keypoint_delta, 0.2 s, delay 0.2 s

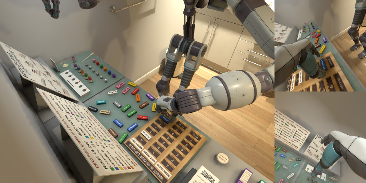R -277 235 710, 0 100 0, -71 0 -70, 119, tips 21 -13 152, 30 130 154, 6 130 155. L 115 717 522, 1 100 0, 68 0 -73, 43, tips 21 -15 153, 22 -101 154, 8 -54 91. Camera 782, -3 71 70, 100 4 0

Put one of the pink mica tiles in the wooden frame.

R500500500 L452478554516501513484501488t500501500i500498500m500500501
